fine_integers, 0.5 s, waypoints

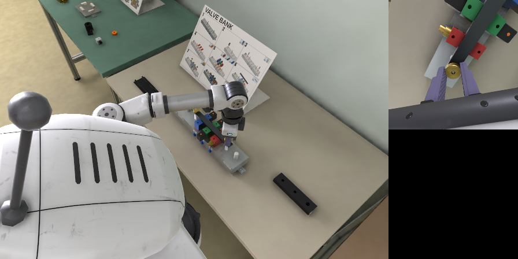R 616 212 105, 0 0 -100, 72 69 0, 25. Base. Camera 176 -176 937, 36 48 -80, 80 -60 0
61568,21231,10468,12374,28847,-53,2502,0,0,0

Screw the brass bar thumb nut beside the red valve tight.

61615,21267,10450,17807,25866,-50,0,40,20,2
